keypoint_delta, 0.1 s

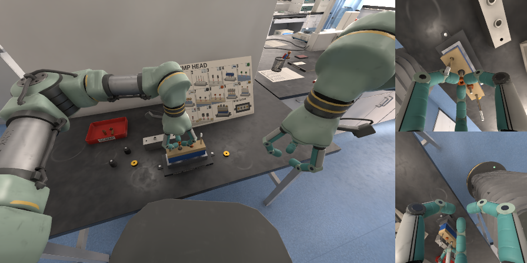R 222 303 210, 0 100 0, -69 0 -73, 24, tips 0 -20 132, 18 10 133, -17 10 132. L -66 401 332, -1 100 0, -28 0 96, 11, tips 0 14 132, 12 -6 132, -12 -7 132. Base. Head 3 45. Camera 1334, 0 71 70, 100 0 0

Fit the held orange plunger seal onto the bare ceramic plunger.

R500500500503500503497500497t500500500i500500500m501500500 L500504500501499496498499504t500498500i498501499m501501499 B500500500
